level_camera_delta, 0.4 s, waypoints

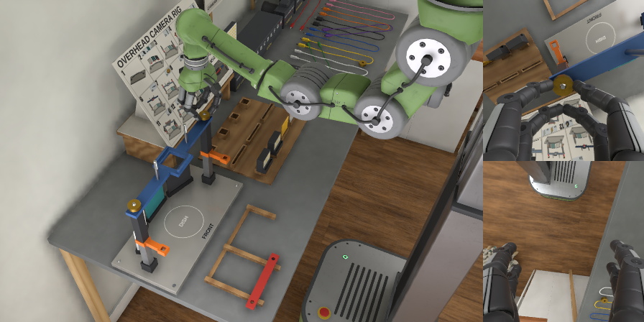R 566 942 1193, 0 100 0, -96 1 26, 126, tips 18 -74 147, 18 74 147, -18 74 147, -18 -74 147. L -106 853 972, 0 100 0, -80 0 -60, 23, tips 19 19 147, 18 -21 146, -18 -6 142, -18 6 142. Base. Camera 1133, 0 73 68, 100 0 0

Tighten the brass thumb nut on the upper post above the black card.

R500500500500500500500m500500500r500500500 L517500503500612500485t500486495i500520493m500505498r500495497 B500500500
